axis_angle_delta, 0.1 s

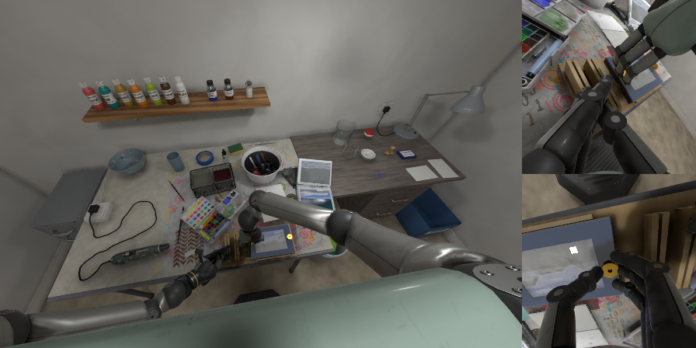R 403 -9 49, 0 0 -100, 11 99 0, 18, tips 0 -17 144, 23 11 144, 0 19 147, -23 10 144. L 360 101 75, 56 -69 -46, -54 -72 43, 0, tips 0 -22 143, 23 -3 154, 0 -32 158, -23 -9 155. Base. Head -9 52. Camera 127 -11 888, 61 -9 -78, -15 -99 0

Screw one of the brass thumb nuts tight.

right position: 0.2 0.4 0.0; rotation: 0.01 -0.02 -1.00 27.0; gripper: 0.3; thumb: 0.0 0.9 -0.3; index: 0.0 0.0 0.0; middle: 0.0 -1.1 -0.4; ring: 0.0 0.0 0.0
left position: 0.0 0.1 -0.4; rotation: 0.80 0.57 -0.17 0.4; thumb: 0.0 -1.5 -1.0; index: 0.0 -0.6 0.1; middle: 0.0 1.8 -0.1; ring: 0.0 -1.5 0.3
base: 0.0 0.0 0.0
head: -0.1 0.0
